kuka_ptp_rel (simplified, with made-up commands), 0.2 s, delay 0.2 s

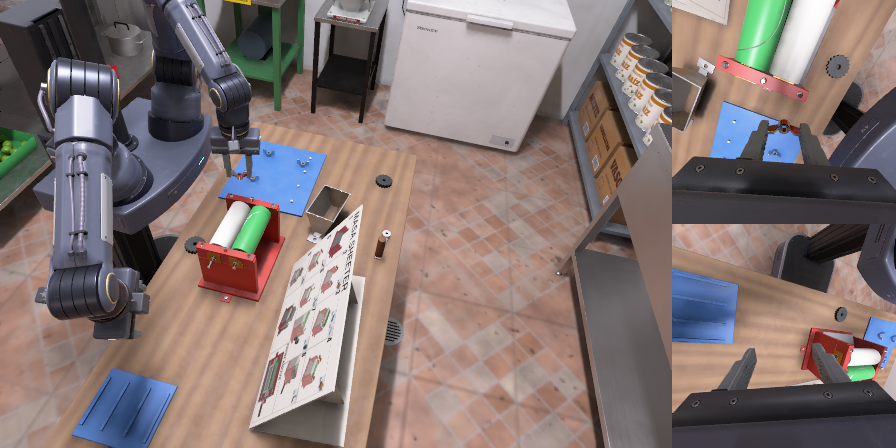R joints 10 35 -56 76 23 90 -83, 354 -492 205, -15 40 -91, -31 85 42, 72. L joints -71 44 -37 102 12 54 140, 358 -55 188, 0 0 -100, -94 -33 0, 39. Torso joints 546. Base. Camera 766 -819 933, -13 67 -73, 96 27 8

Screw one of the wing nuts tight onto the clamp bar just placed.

R: PTP_REL {A1 -0.05, A2 -0.02, A3 -0.01, A4 0.03, A5 -0.02, A6 -0.02, A7 0.02}
L: PTP_REL {A1 -0.18, A2 1.80, A3 0.76, A4 -1.33, A5 0.87, A6 -0.27, A7 1.10}
L: GRIP(28.9)
